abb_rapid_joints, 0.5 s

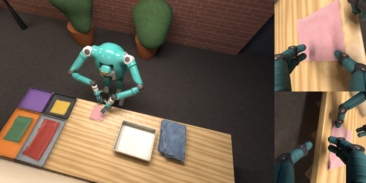R joints 46 41 -64 118 -158 55 -114, 427 3 824, 52 50 -69, 73 17 66, 36, tips 0 -27 145, 12 26 146, -12 26 146. L joints 60 50 -65 99 -122 45 -131, 534 77 845, 43 -46 -78, -83 14 -54, 66, tips 0 42 145, 12 -41 146, -12 -41 146. Torso joints 486. Base. Camera 1098 512 2483, -48 -6 -87, -23 97 5
T_ROB_R: MoveAbsJ [45.6,40.9,-64.0,117.7,-158.1,55.2,-114.3], vmax, fine, tool0;
T_ROB_R: g_MoveTo 36.0;
T_ROB_R: Set_thumb [0.0,-27.1,145.3];
T_ROB_R: Set_index [11.5,25.9,146.2];
T_ROB_R: Set_middle [-11.5,26.0,146.2];
T_ROB_L: MoveAbsJ [60.0,49.9,-64.6,99.3,-122.3,45.4,-131.2], vmax, fine, tool0;
T_ROB_L: g_MoveTo 65.5;
T_ROB_L: Set_thumb [0.0,41.8,145.4];
T_ROB_L: Set_index [11.5,-40.9,146.5];
T_ROB_L: Set_middle [-11.5,-40.7,146.4];
Set_torso [485.6];
Set_base [0.0,0.0,0.0];

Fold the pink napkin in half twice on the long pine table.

T_ROB_R: g_MoveTo 36.1;
T_ROB_R: Set_thumb [0.0,-26.9,145.2];
T_ROB_R: Set_index [11.5,26.0,146.2];
T_ROB_R: Set_middle [-11.5,26.1,146.1];
T_ROB_L: MoveAbsJ [60.2,49.5,-64.7,98.7,-122.2,45.3,-131.4], vmax, fine, tool0;
T_ROB_L: g_MoveTo 65.9;
T_ROB_L: Set_thumb [0.0,42.1,145.4];
T_ROB_L: Set_index [11.5,-41.3,146.5];
T_ROB_L: Set_middle [-11.5,-41.1,146.5];
Set_base [-0.1,0.0,0.0];
